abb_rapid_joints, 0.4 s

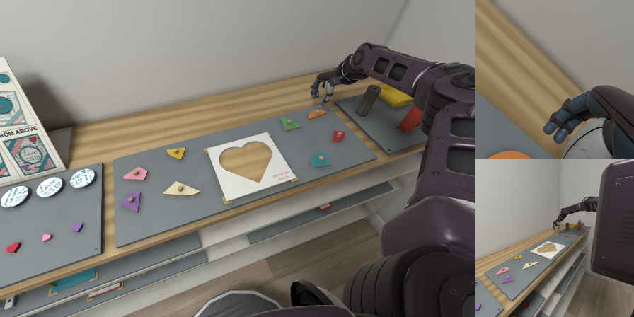R joints 94 64 -113 53 116 -40 -20, 570 -500 80, 0 1 -100, 100 0 0, 28, tips 13 19 105, 20 60 105, 5 60 105, -8 34 56, -17 33 50. Torso joints 628. Base. Head -22 52. Camera 121 -32 522, 57 -23 -79, -37 -93 0
MoveAbsJ [94.0,63.8,-113.4,53.2,115.9,-39.7,-19.6], vmax, fine, tool0;
g_MoveTo 28.2;
Set_thumb [12.8,18.9,104.6];
Set_index [20.1,59.8,105.4];
Set_middle [5.2,59.6,105.1];
Set_ring [-8.4,33.8,55.8];
Set_little [-17.5,33.1,49.7];
Set_torso [628.4];
Set_base [0.0,0.0,0.0];
Set_head [-21.9,52.0];

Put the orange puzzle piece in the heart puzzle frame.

MoveAbsJ [88.5,62.3,-110.8,49.2,119.2,-37.6,-23.9], vmax, fine, tool0;
g_MoveTo 28.1;
Set_thumb [12.6,18.9,104.8];
Set_index [20.1,59.2,105.4];
Set_middle [5.2,59.8,105.1];
Set_ring [-8.4,33.8,56.0];
Set_little [-18.0,32.8,49.4];
Set_base [0.0,-0.1,0.0];
